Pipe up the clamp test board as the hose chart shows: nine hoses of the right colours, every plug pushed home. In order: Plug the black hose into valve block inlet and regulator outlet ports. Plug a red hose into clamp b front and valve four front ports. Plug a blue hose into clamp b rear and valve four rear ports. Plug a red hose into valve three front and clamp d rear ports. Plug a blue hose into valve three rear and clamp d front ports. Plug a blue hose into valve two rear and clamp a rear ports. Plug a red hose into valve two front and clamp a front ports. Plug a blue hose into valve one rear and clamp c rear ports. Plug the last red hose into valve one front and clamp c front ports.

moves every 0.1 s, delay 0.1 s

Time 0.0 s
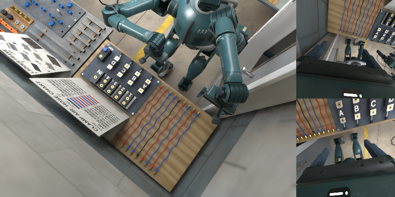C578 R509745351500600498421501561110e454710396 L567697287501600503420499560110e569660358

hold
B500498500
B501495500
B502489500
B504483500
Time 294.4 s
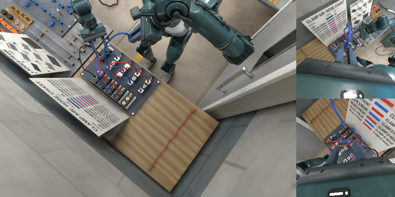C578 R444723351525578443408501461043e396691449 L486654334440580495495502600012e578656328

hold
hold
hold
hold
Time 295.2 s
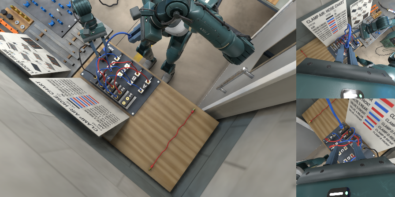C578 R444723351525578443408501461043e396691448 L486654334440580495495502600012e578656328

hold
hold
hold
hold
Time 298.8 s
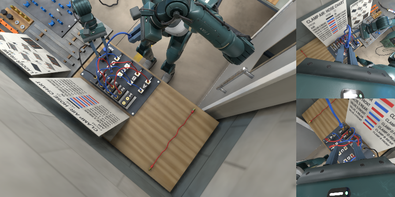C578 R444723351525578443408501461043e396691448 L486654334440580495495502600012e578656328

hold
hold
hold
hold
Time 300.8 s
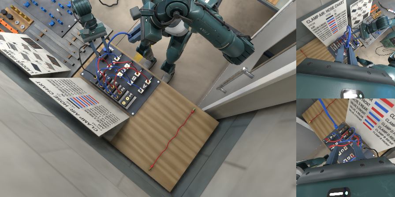C578 R444723351525578443408501461043e396691448 L486654334440580495495502600012e578656328

hold
hold
hold
hold
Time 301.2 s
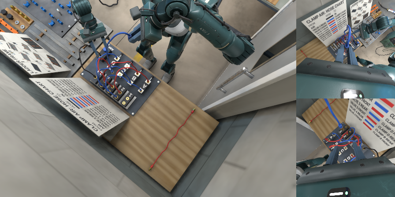C578 R444723351525578443408501461043e396691448 L486654334440580495495502600012e578656328

hold
hold
hold
hold
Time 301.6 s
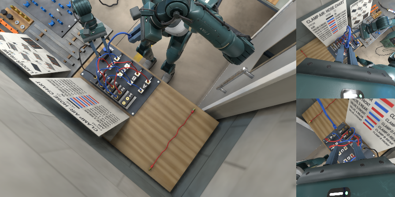C578 R444723351525578443408501461043e396691448 L486654334440580495495502600012e578656328

hold
hold
hold
hold
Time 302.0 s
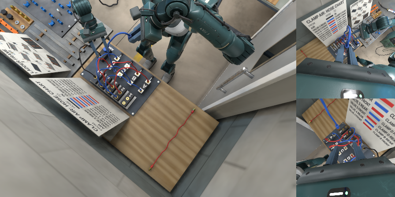C578 R444723351525578443408501461043e396691448 L486654334440580495495502600012e578656328

hold
hold
hold
hold
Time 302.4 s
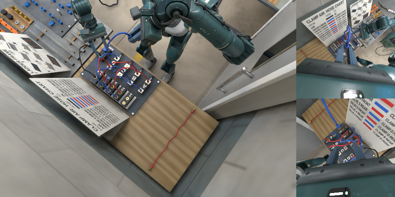C578 R444723351525578443408501461043e396691448 L486654334440580495495502600012e578656328

hold
hold
hold
hold
hold
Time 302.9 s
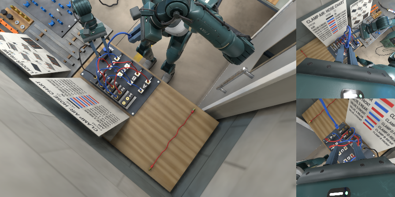C578 R444723351525578443408501461043e396691448 L486654334440580495495502600012e578656328

hold
hold
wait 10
R501501499
R503504497500500500503
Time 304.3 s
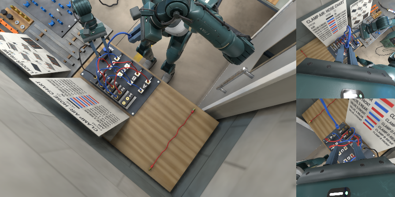C578 R444723351525578443408501461043e396691448 L486654334440580495495502600012e578656328

R507507492
R510509487500500499492
R513511484 L500500500
R514514483500500500493
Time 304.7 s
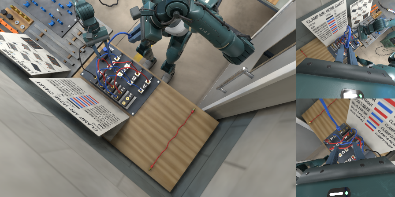C578 R447726347525578443408501461039e396692445 L486654334440580495495502600012e578656328

R515515483
R515514483500500500496e506501479
R514512482
R513510481499500500497
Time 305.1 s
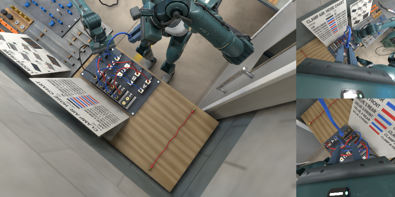C578 R454733338525578443408501461032e399693433 L486655334440580495495502600012e578656328

R511506480
R509503482
R506501487
R503500492
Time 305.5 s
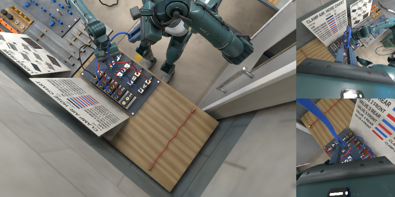C578 R458734332525578443408501461029e402694427 L486654334440580495495502600012e578656328

hold
R501500499500500500503
hold
R500500500500500500496 L500500500
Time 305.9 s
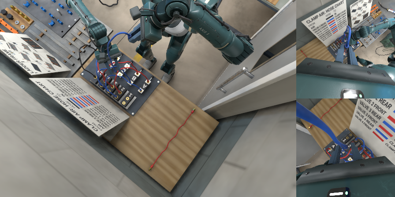C578 R459734330525578443408501461032e403694425 L486655334440580495495502600012e578656328

hold
hold
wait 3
R500500500500500500503
R501501499500500500494
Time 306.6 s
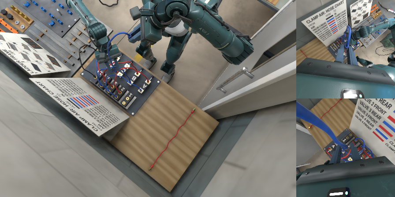C578 R459734330525578443408501461028e403694425 L486655334440580495495502600012e578656328

hold
R500502499
hold
hold
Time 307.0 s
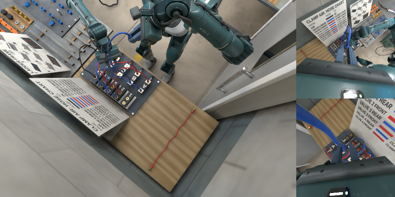C578 R459735330525578443408501461022e403695425 L486655334440580495495502600012e578656328

R500500500500500500478
hold
hold
hold
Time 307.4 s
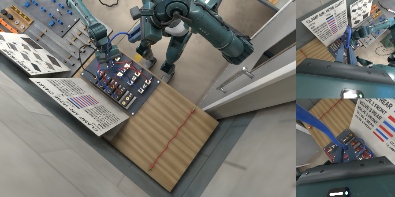C578 R459735330525578443408501461013e403695425 L486655334440580495495502600012e578656328

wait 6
R500499502500501500500 L499503499
R500498505500503500500 L497507497500501500500
R500496509500504500500 L496515493500503500500
R499494513500506500500 L495521490500505500500e504510492
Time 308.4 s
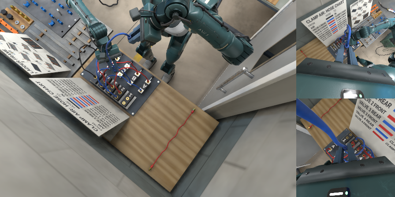C578 R459735331524578442407501463013e403694425 L485656334440580495495502600012e578657327

R498493516500508500500 L493528487500506500500
R498493517500508500500 L492530486500506500500
R498494518501508500500 L492533485500506500500
R497494518500509500500 L492532485500506500500
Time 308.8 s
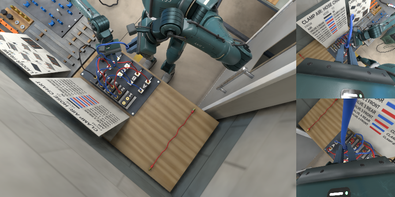C578 R458732337518578440404501472013e401692430 L482667328440580500503502600012e579663323

R498496518500509500500 L492532485500506500500
R499499518500509500500 L492533486500506500500e500515494
R499502517501509500500 L492532486500506500500
R499504517500509500500 L492532485500507500500
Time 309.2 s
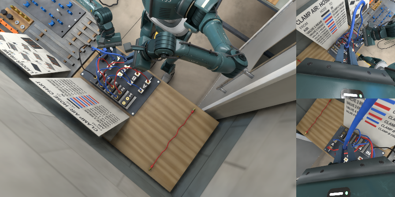C578 R457730345510578438401501485013e399690434 L479681322440580506512502599012e579671320

R500505516500509500500 L492532486500507500500
R500506516500509500500 L492532488500508500500
R500507517500509500500 L493533488500508500500
R500508517501509500500 L492533488500508500500e495514496
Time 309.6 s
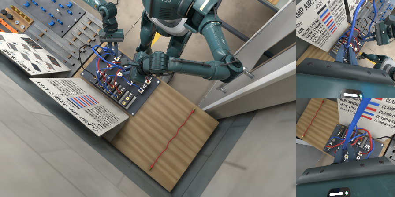C578 R456732352502578437400501499013e399690436 L475695316442580512523502597012e578678317

R501512515501509500500e501500498 L491533488500508500500
R502517513500509501500 L490533489500507500500
R503522510500507501500 L490534489500507500500
R503525506500506500500 L491534489499508500500
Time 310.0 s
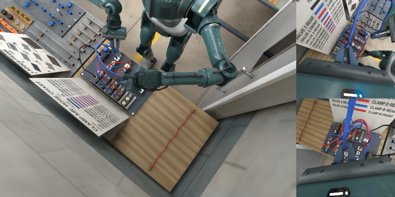C578 R456739359492578438401501514013e399692435 L471711311444580520536501593012e573686315

R501525503500505500500 L492534490499507500500
R499525501500504500500 L492535491500506500500
R499525500500503500500 L494535492500505500500
R500526498500503500500e502513494 L496534493500505500500e493513499
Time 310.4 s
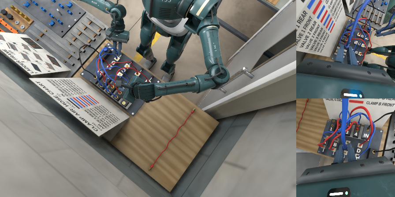C578 R456748360488578438402501520013e399697433 L468724307446580525544502590012e570692314

R500525496500502500500 L497534493500504500500
R500525494500502500500 L497535493500504500500
R499524491 L495536494500504500500
R498522488 L494536495500503500500
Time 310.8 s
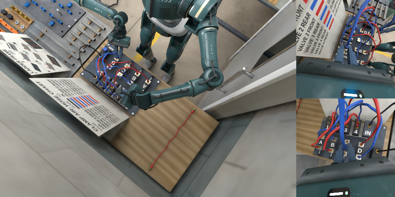C578 R456759359486578439403501524013e400703430 L466739304448580529550502586012e566698313

R498521487 L495536495499503500500e490514501
R498521487 L496537495499503500500
R498521487 L498538495500503500500
R497522487 L499540496500502500500
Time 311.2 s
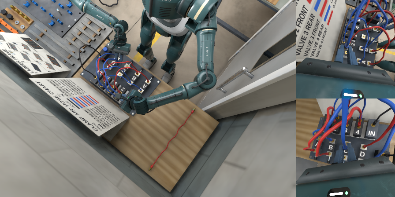C578 R456768353485578439403501524013e402709428 L464754301449580531555502584012e562705313

R497521487 L499539496500501500500
R497521488 L499537498500501500500e492515502
R497520490e504509494 L499533499
R497519492 L498527499
